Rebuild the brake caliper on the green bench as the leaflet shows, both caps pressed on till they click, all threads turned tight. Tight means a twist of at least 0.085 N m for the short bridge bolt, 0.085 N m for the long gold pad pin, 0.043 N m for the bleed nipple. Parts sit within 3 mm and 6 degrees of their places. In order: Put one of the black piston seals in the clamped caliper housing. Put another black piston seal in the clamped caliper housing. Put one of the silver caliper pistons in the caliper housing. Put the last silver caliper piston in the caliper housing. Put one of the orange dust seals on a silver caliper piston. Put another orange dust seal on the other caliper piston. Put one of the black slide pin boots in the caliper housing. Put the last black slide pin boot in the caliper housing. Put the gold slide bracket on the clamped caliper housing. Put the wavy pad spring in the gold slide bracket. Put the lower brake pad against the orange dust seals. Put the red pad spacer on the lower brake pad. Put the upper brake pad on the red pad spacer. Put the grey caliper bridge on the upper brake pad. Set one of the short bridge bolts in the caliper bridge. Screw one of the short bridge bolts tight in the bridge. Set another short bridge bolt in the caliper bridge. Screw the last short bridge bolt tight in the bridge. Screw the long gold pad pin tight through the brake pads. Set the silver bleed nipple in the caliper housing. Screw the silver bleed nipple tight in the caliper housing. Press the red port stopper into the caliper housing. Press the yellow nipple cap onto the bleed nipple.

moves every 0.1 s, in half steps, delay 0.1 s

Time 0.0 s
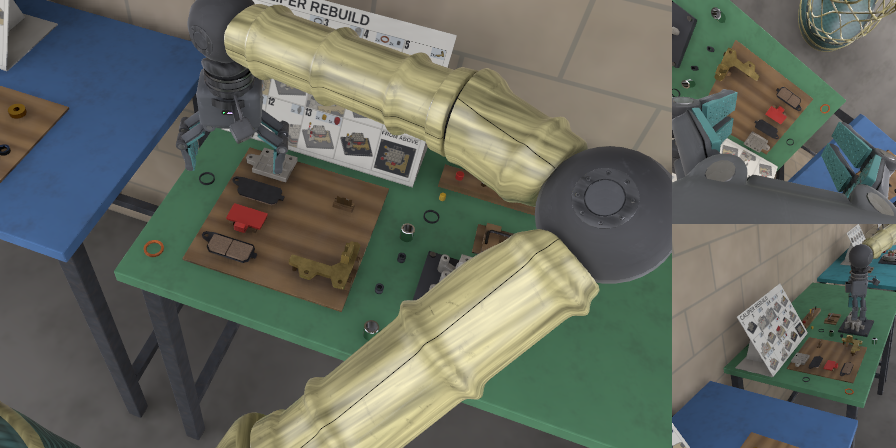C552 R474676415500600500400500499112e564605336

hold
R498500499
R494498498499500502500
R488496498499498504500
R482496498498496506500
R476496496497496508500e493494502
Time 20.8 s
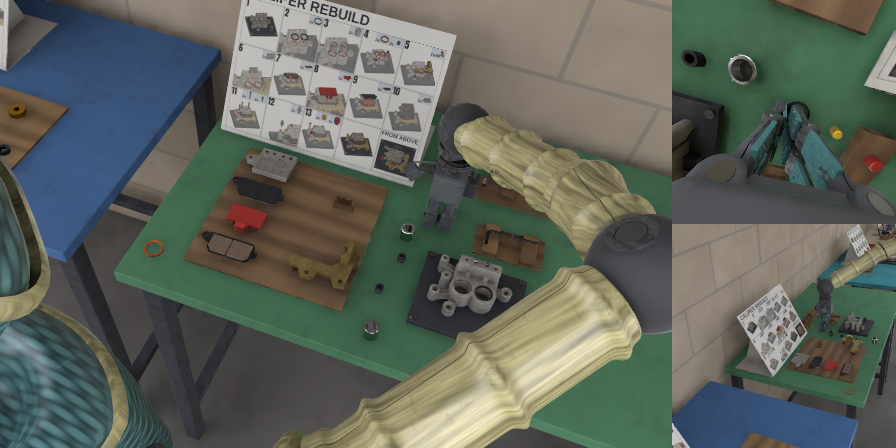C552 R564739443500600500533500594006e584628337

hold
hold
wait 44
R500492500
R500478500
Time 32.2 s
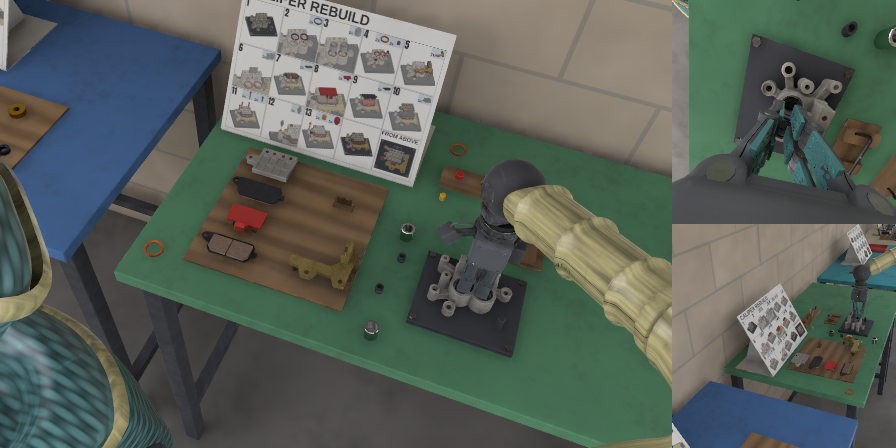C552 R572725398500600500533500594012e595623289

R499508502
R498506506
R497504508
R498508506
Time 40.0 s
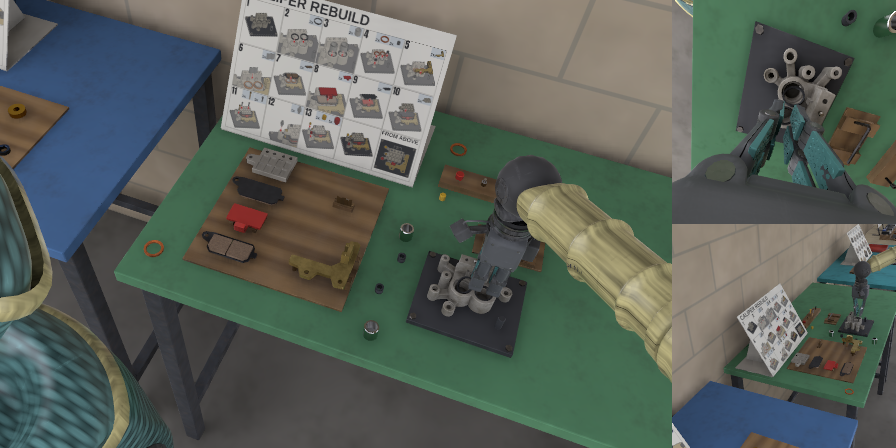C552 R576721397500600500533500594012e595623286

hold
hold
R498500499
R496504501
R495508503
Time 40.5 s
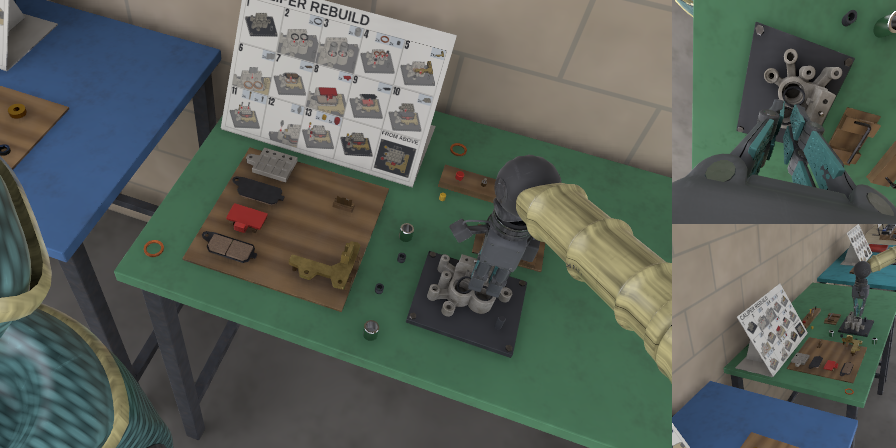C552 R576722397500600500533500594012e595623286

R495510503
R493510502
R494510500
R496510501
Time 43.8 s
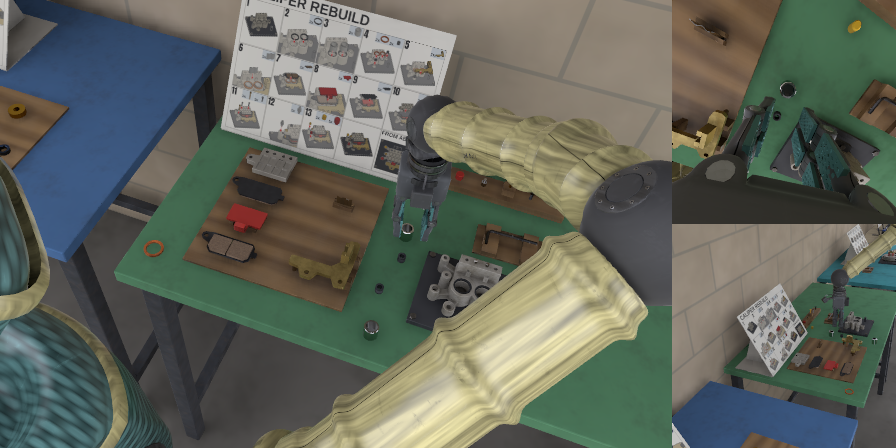C552 R547725427500600500599500483035e570601330

R501516498
hold
R498500499
hold
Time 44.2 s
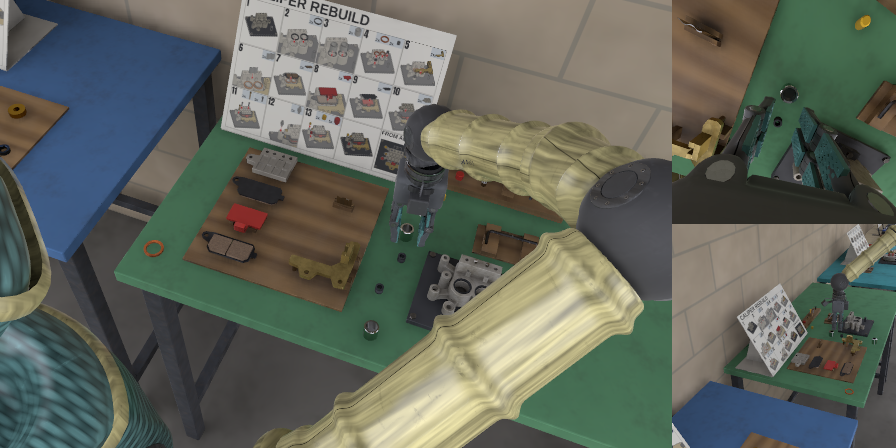C552 R547727427500600500599500483035e571602330

R500500500
R499502502
R499512515
R502524526
R501526522
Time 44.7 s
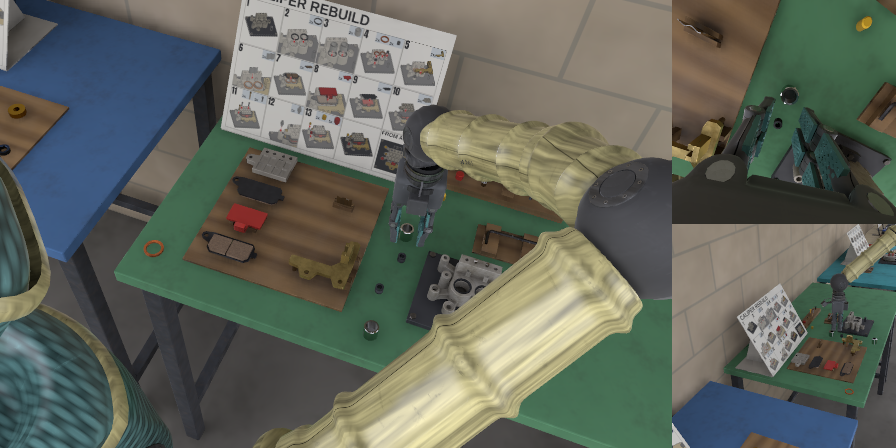C552 R547728428500600500599500483035e571603332

R501520509
R498516499
R499514497
hold
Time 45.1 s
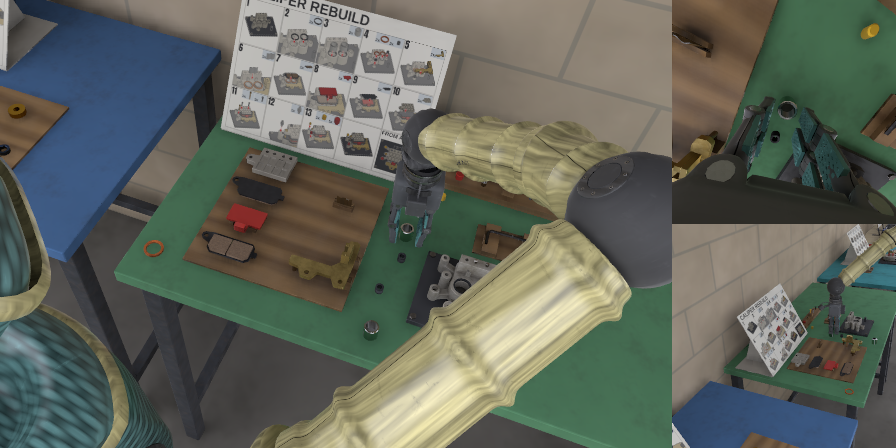C552 R547734431500600500599500483035e571606336

R500502500
R500498500500500500465
hold
hold
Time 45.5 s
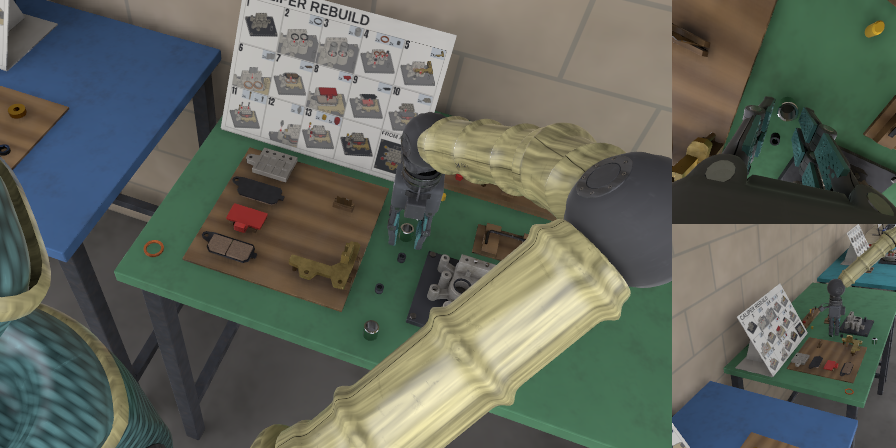C552 R547734431500600500599500483024e571606336

hold
R498500499
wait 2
R500492500
R500478500
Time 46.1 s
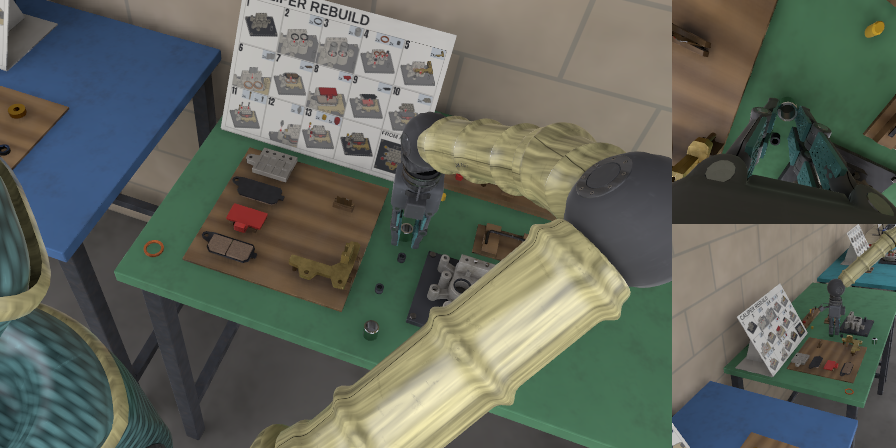C552 R547734431500600500599500483024e571606336

R500450500
R501428496
R513422481500502500500
R530430460498504499500
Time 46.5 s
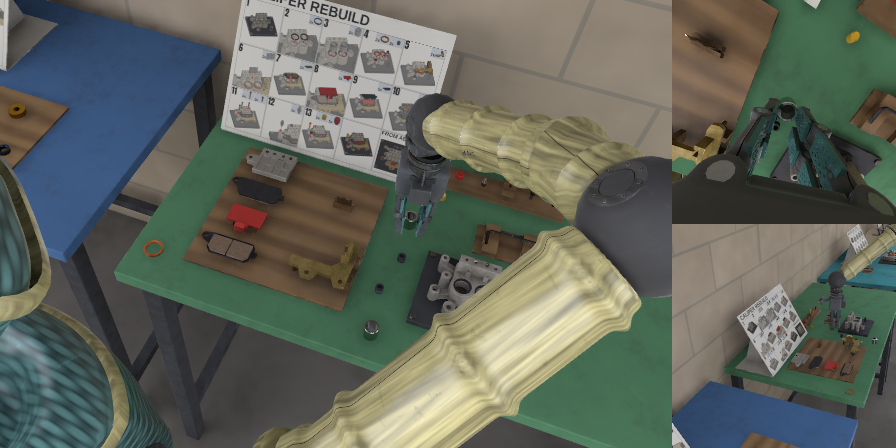C552 R549721429500600501599500483024e571601328

R551448437498508499500e515476417
R563466420500512500500e521482406
R568476411500514500500
R570480412498514499500
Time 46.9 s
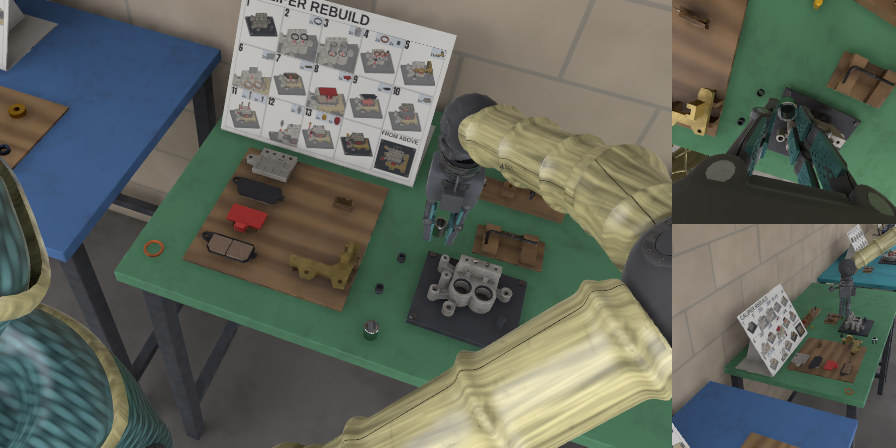C552 R559712416500600501597500477024e574598313

R569486413498514499500
R563496418498514499500
R546520437
R530544460
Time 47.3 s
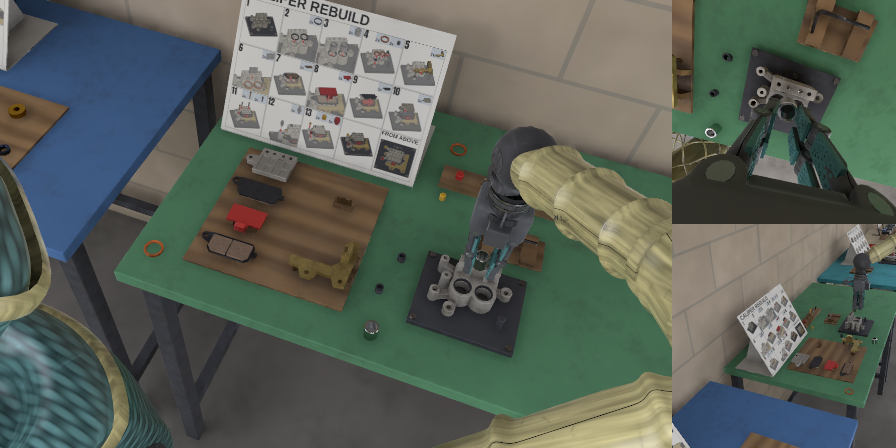C552 R574712397499600501594501467024e581600289

R514550484
R506540496
R500522500
R498506499
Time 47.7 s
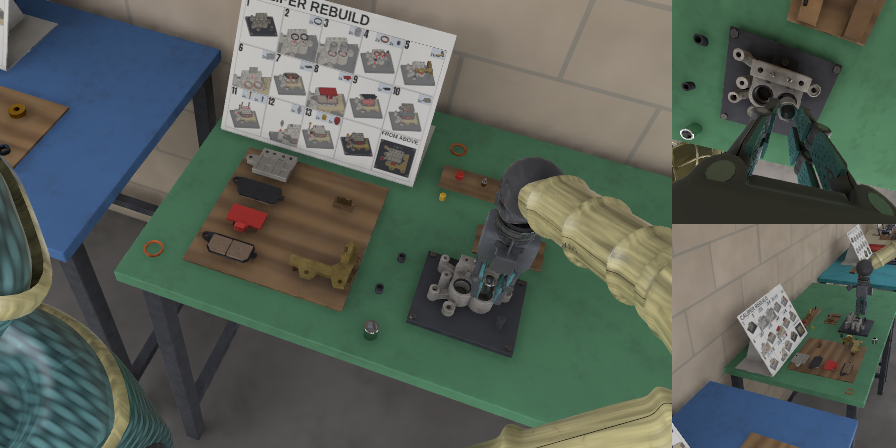C552 R576720394500600500594500467024e583603290

hold
hold
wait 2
R497498501
hold
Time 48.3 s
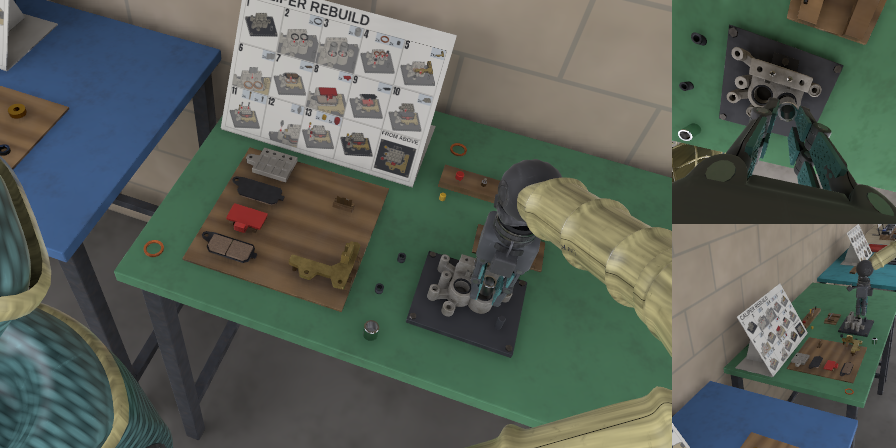C552 R576720394500600500594500467024e583603290

hold
hold
R499502502
R499506502
R500510500
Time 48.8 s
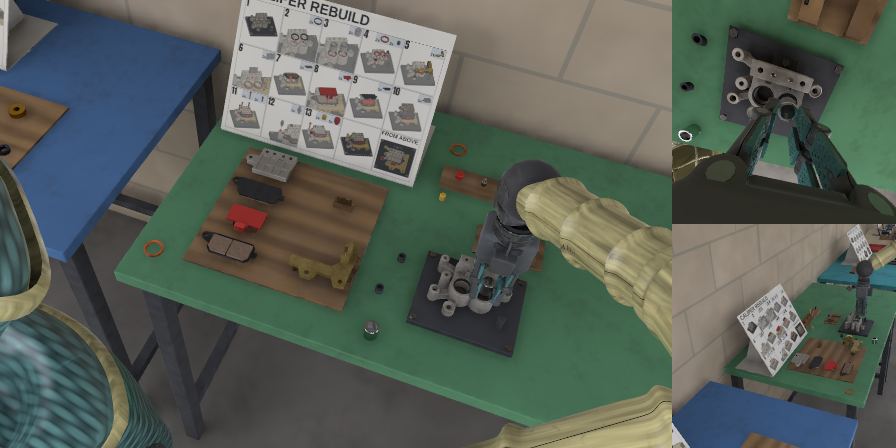C552 R576721394500600500594500467024e583603290

R498510499
R498508499
R498508499
R498510499
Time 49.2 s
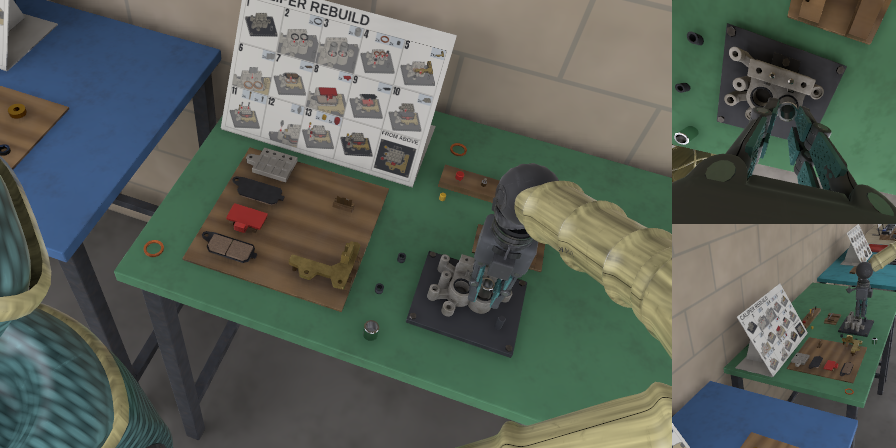C552 R576723394500600500594500467024e583604291

R500510500
R500508500
R497508501
R497508501
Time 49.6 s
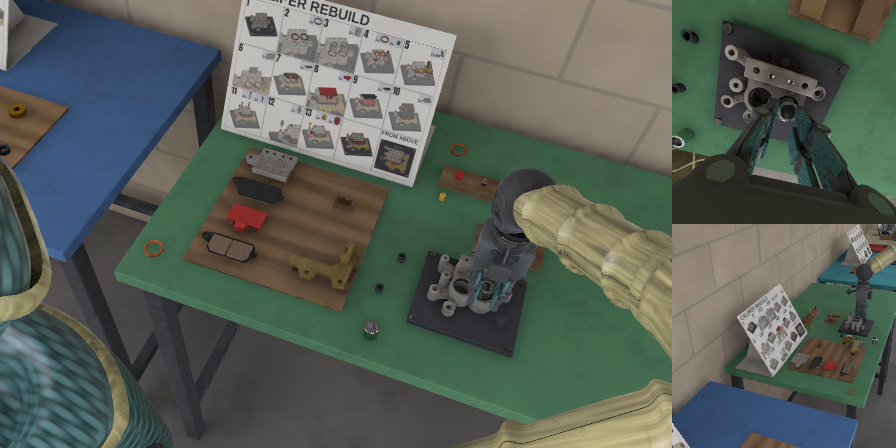C552 R576725394500600500594500467024e584605292

R500508500
R500508500
R498508499500500500510
R498504499500500500507
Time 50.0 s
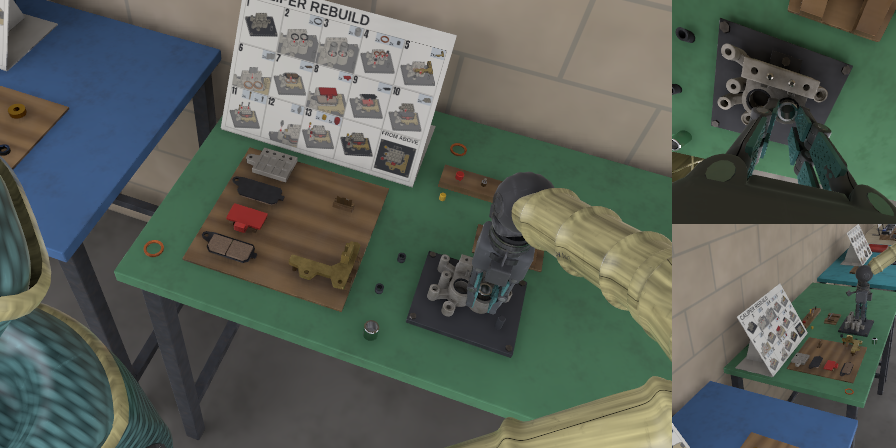C552 R576727394500600500594500467025e584605293

hold
hold
hold
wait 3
R499490502
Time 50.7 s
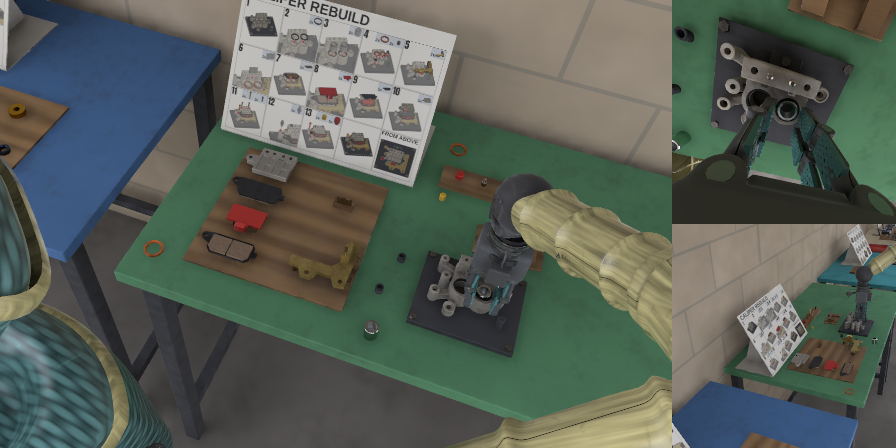C552 R576728394500600500594500467031e584606293

R494482498500500500504
R468476487500494500500
R439478475500488500500
R413490464500482500500
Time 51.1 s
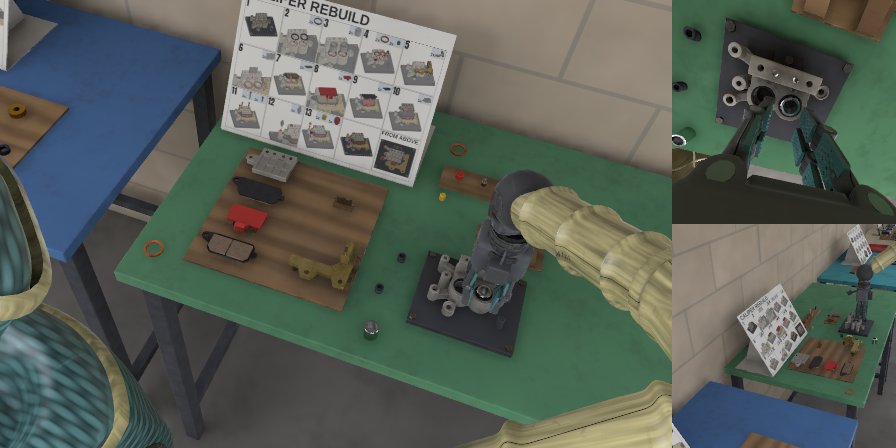C552 R574725393500600500595500469035e583604291

R396504459500478500500e479474493
R389514454500476500500
R389514454500476500500
R393512456499478502500
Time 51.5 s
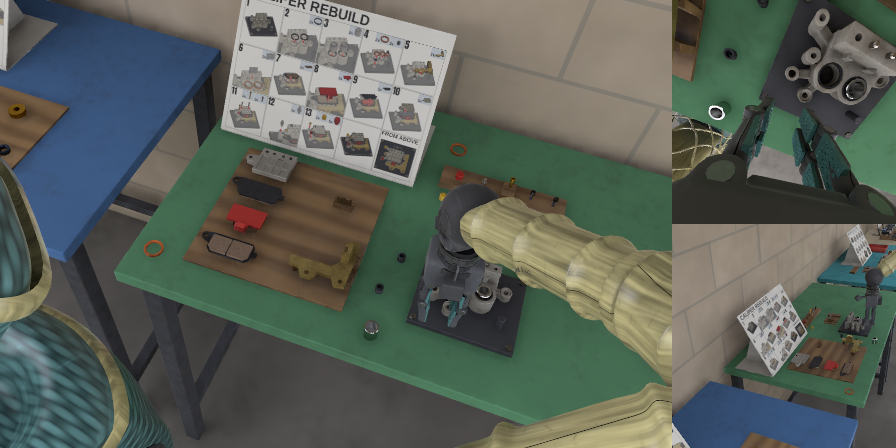C552 R550725383501600501599499486035e578597290

R403510461499480502500
R426510469499484502500
R450506479499488502500
R476502490
